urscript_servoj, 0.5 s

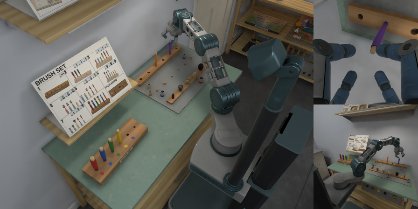R joints 50 -21 46 50 7 51 -89, 715 -459 189, 42 -32 -85, 59 80 0, 55, tips 0 -36 157, 37 0 158, 0 37 158, -37 0 158. Torso joints 593. Base. Camera -86 751 1184, 39 -52 -76, -80 -60 0
servoj([0.8714, -0.3719, 0.8115, 0.8801, 0.1208, 0.8924, -1.5497])
rq_move(168)
set_thumb([0.000, -0.036, 0.157])
set_index([0.037, 0.000, 0.158])
set_middle([0.000, 0.037, 0.158])
set_ring([-0.037, 0.000, 0.158])
set_torso([0.593])
set_base([0.000, 0.000, 0.0000])

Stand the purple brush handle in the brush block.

servoj([0.8878, -0.3926, 0.8117, 0.9290, 0.1181, 0.8424, -1.5398])
set_middle([0.000, 0.038, 0.158])
set_ring([-0.038, 0.000, 0.158])
